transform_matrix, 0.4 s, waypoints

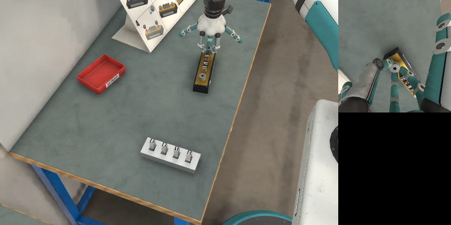R 504 -513 926, -1 0 -100, -18 98 0, 23, tips 0 -18 150, 113 -36 129, 11 16 149, -12 16 149, -113 -37 129. Base. Camera 305 443 1783, 21 -57 -80, -94 -35 0
matrix: -0.984 -0.180 -0.007 0.504 -0.180 0.984 0.002 -0.513 0.007 0.003 -1.000 0.926; gripper: 0.023; thumb: 0.000 -0.018 0.150; index: 0.113 -0.036 0.129; middle: 0.011 0.016 0.149; ring: -0.012 0.016 0.149; little: -0.113 -0.037 0.129
base: 0.000 0.000 0.000

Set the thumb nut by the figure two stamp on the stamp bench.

matrix: -0.978 -0.210 -0.001 0.504 -0.210 0.978 0.005 -0.512 0.000 0.006 -1.000 0.928; gripper: 0.007; thumb: 0.000 -0.014 0.148; index: 0.113 -0.037 0.128; middle: 0.011 0.015 0.147; ring: -0.010 0.015 0.147
